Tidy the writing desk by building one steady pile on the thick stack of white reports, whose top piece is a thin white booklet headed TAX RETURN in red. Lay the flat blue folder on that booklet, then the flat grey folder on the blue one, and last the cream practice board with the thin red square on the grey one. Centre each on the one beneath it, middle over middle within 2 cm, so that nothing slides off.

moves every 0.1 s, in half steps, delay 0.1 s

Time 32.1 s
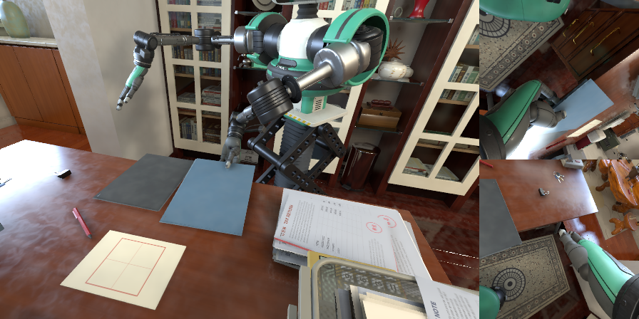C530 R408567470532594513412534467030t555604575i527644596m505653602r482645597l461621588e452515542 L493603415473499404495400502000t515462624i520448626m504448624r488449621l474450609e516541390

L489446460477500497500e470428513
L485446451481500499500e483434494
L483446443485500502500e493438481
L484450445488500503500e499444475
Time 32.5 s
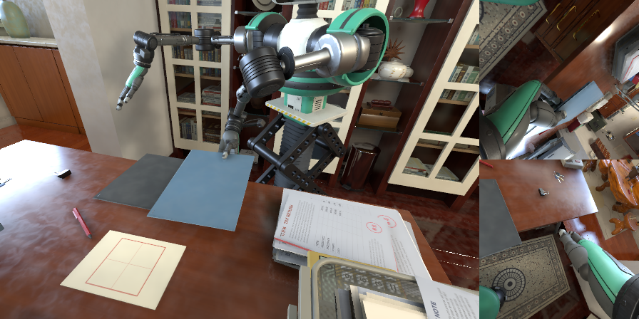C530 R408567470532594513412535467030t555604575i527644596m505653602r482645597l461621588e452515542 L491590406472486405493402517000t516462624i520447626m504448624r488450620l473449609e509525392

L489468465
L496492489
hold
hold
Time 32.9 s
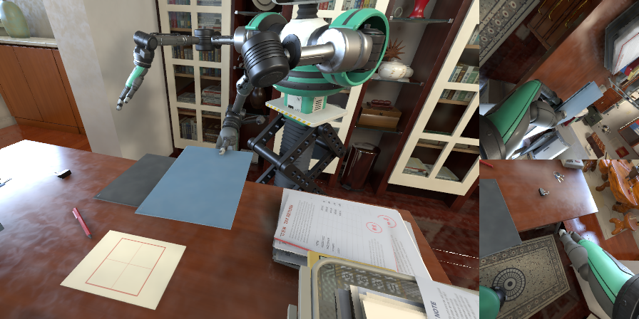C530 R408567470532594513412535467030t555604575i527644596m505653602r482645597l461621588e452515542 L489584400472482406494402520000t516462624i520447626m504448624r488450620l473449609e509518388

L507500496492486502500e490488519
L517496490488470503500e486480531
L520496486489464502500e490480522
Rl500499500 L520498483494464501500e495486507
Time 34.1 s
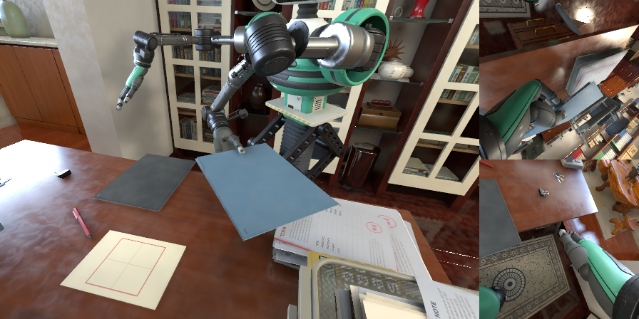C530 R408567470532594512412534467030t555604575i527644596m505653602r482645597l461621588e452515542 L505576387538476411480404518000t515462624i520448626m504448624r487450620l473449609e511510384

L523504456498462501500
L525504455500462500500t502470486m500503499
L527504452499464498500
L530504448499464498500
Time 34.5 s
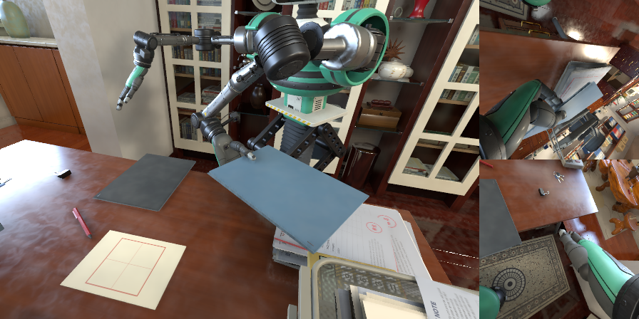C530 R408567470532594513412534467030t555604575i527644596m505653602r482645597l461621588e452515542 L513576378562476425476404511000t515462624i520448626m504448624r487450621l473449609e516511375

L532506447499464498500e546478448
L533506446499464498500e550476448
L536504442499464498500e555476447
L538504441499464498500
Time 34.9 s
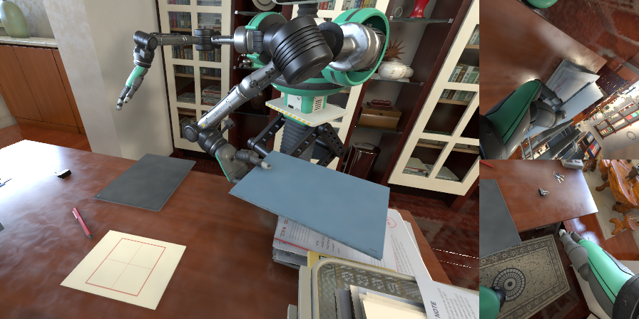C530 R408567470532594512412534467030t555604575i527644596m505653602r482645597l461621588e452515542 L521576367580476445474404504000t515462624i520448626m504448624r487450621l473449609e524510366

L539504440499464498500
L539506443499466498500
L522506462499480498500
L504504486
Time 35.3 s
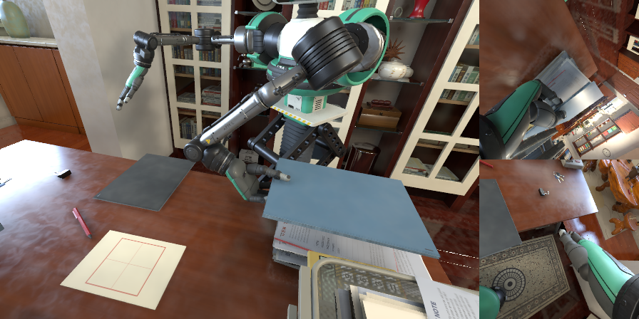C530 R408567470532594513412534467030t555604575i527644596m505653602r482645597l461621588e452515542 L531576356591476467474404498000t515462624i520448626m504448624r487450621l473449609e533511358

L494504497499500498500
L495504499
L495508496
L494530494500500500500
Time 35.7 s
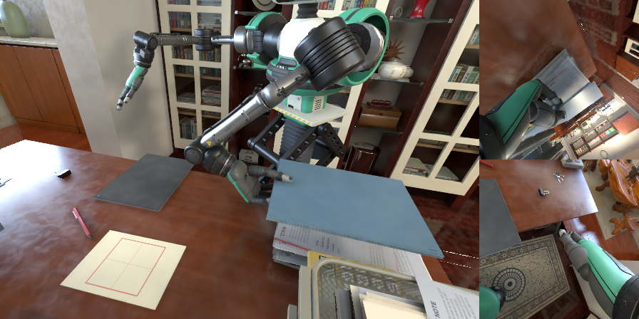C530 R408567470532594512412534467030t555604575i527644596m505653602r482645597l461621588e452515542 L531576356591476468474404498000t515462624i520448626m504448624r487450621l473449609e534511357

L493554492502500503500
L492556486501498506500
L491542480503498510500
L491524484507498519500e541462471
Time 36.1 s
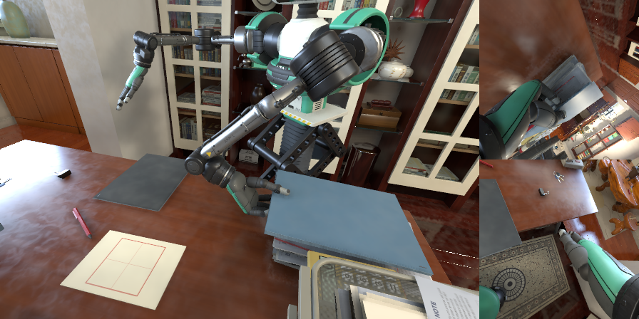C530 R408567470532594513412534467030t555604575i527644596m505653602r482645597l461621588e452515542 L531585354593480468478403496000t515462624i520447626m504448624r487450621l473449609e534516358

L495508491509498532500e559442459
L497498495511496535500
Rl500499500 L500496496512494537500e601450451
L501496495512494537500
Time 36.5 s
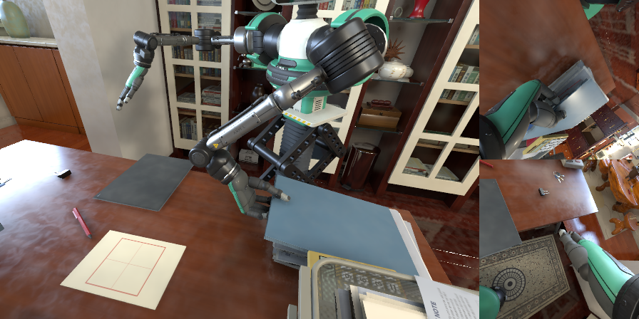C530 R408567470532594513412535467030t555604575i527644596m505653602r482645597l461621588e452515542 L531587353595505470501401488000t515462624i520447626m504448624r488450621l473449609e540511353

L500498493509496536500t501478491i500516494m500502500r500501500e610470462
Rl499504495 L501498495503498526500t500492498i500506498m500501500r500501500
L501498495497498515500t500501500i499500499m500500499r500501499
L500498496493498508500t499501500i497498500m500499499r500500499l500499500
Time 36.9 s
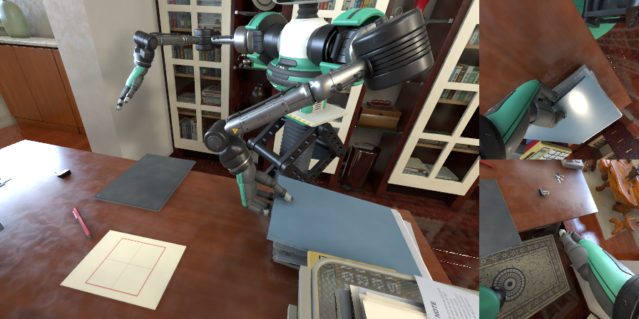C530 R408567470532594513412534467030t555604575i527644596m505653602r482645597l461619590e452515542 L532587353592528472524405483001t516463625i522447626m504447625r487449621l473448609e555507347

L500498496493498508500t499499499i499501499m500501499r500501499l500501500e556486488
L501500495494498510500t500499500i499500500m500500499r501501499l500500499
L501500495496500514500t500502500i499498500m500497500r500498499l500498499e574494487
L501504495499500519500t500508499i500488500m500492500r500490500l500487500
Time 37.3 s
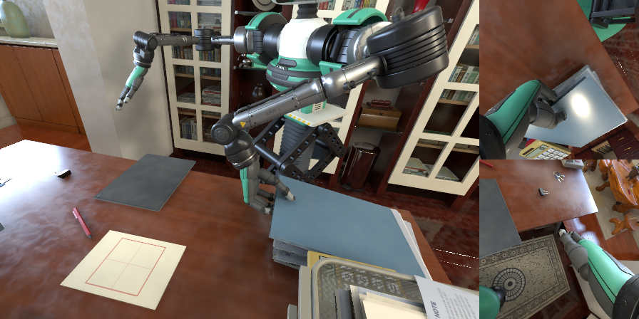C530 R408567470532594513412535467030t555604575i527644596m505653602r482645597l461620588e452515542 L532586353590535472532406487004t515465625i520446626m504447624r487448621l472447609e560506345

L503508494503500526500t500502499i500495500m500496501r500493500l501493500
L498510497506500526500t500505499i501493499m500493501r501490501l501490499
L493512500507500524500t500502500i501498500r501496501l501492499e587512498
L477510504506500515500t500507501i501492500m500490501r500492501l502489499
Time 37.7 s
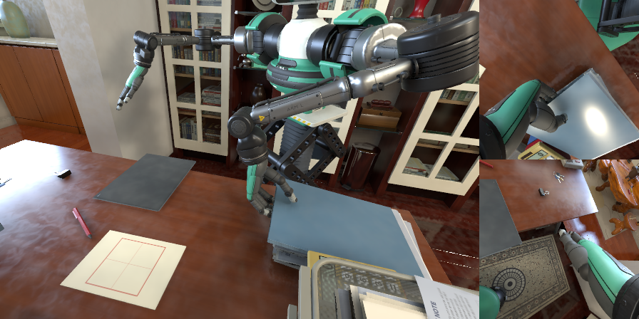C530 R408567470532594512412534467030t555604575i527644596m505653602r482645597l461621588e452515542 L532588353581551473549414484016t515470624i520438625m504439625r488437621l473435609e571506344

L462508506502500508500t500502500i500497500m500496500r500497500
L452506509t500504500i500495500m500494500r500494500l501492499
L449502511i500497500l499498500
L445486513500500496500l498502501
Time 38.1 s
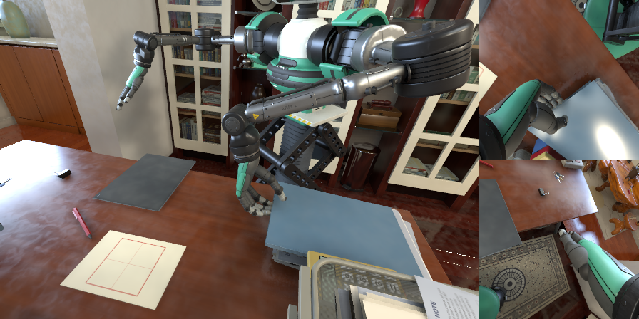C530 R408567470532594513412534467030t555604575i527644596m505653602r482645597l461621588e452515542 L524589355578557474554418483028t515474624i521432626m504432625r488431622l475424608e570509344

L443472517499500494500
L445472525497508490500
L448480535496516489500e464474509
L454494548496526489500
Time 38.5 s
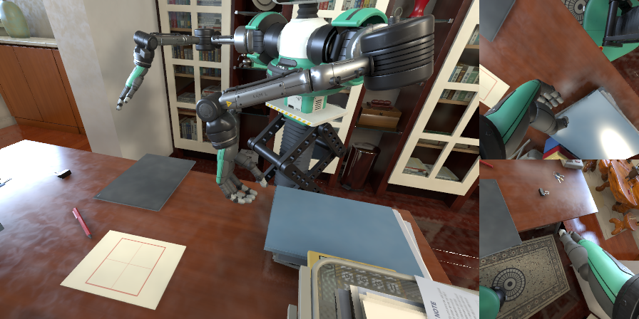C530 R408567470532594513412534467030t555604575i527644596m505653602r482645597l461621588e452515542 L513583360580552470549414482031t515476624i521430626m504430625r488429622l473427609e557508346

L456508556495534491500
L461514560495536491500
L461514560495536491500
L462516559495536491500
